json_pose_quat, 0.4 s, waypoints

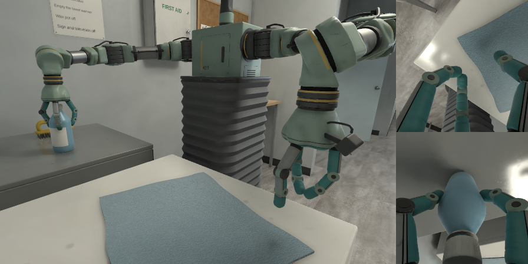R 642 -308 111, 0 0 -100, -64 77 0, 62, tips 0 -40 146, 34 19 146, -33 19 146. L 479 526 101, 0 0 -100, 96 -27 0, 38, tips 0 64 147, 8 -4 146, -8 -4 147. Camera 868 627 302, -70 -66 -26, -69 73 1
{"right": {"position": [0.642, -0.308, 0.111], "rotation": [0.002, 0.341, -0.940, 0.001], "gripper": 0.062, "thumb": [0.000, -0.040, 0.146], "index": [0.034, 0.019, 0.146], "middle": [-0.033, 0.019, 0.146]}, "left": {"position": [0.479, 0.526, 0.101], "rotation": [0.000, 0.795, 0.606, 0.002], "gripper": 0.038, "thumb": [0.000, 0.064, 0.147], "index": [0.008, -0.004, 0.146], "middle": [-0.008, -0.004, 0.147]}}

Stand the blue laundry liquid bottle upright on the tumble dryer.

{"right": {"position": [0.642, -0.306, 0.112], "gripper": 0.048, "thumb": [0.000, -0.008, 0.134], "index": [-0.004, -0.004, 0.126], "middle": [0.003, -0.003, 0.126]}, "left": {"gripper": 0.037, "index": [0.007, -0.004, 0.146], "middle": [-0.007, -0.004, 0.147]}}
